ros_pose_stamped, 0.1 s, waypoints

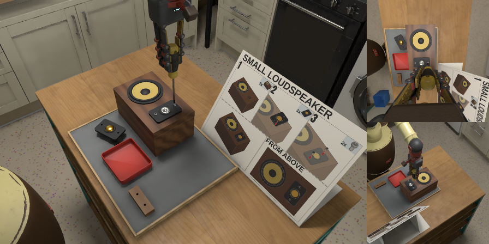R 622 -149 305, 0 0 -100, 98 -22 0, 30. Camera 120 -608 803, 52 43 -74, 64 -77 0
pose: {position: {x: 0.6219, y: -0.1495, z: 0.3054}, orientation: {x: 0.780, y: 0.626, z: 0.001, w: 0.000}}
gripper: {position: 0.0304}

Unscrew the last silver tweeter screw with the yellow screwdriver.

pose: {position: {x: 0.6250, y: -0.1499, z: 0.3056}, orientation: {x: 0.915, y: 0.403, z: 0.001, w: 0.000}}
gripper: {position: 0.0213}
